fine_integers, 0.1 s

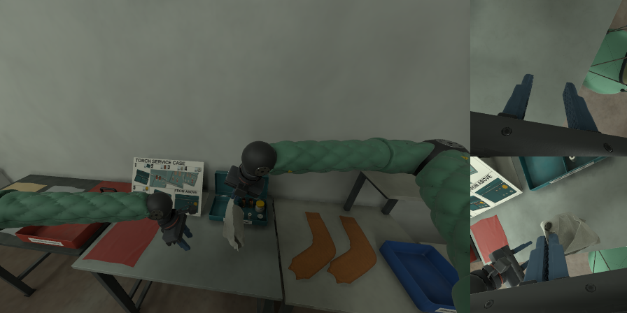R 560 -23 330, 32 26 -91, -26 -90 -35, 3. L 531 164 130, 1 -32 -95, -100 -3 0, 40. Camera 153 -3 718, 87 -4 -49, -5 -100 0
56001,-2301,32969,-27565,4470,-4014,329,53125,16396,12953,20771,-20150,3372,4026

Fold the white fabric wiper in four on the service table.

56023,-2277,32936,-27018,6515,-3740,514,53636,16248,13091,20258,-19986,3800,4026
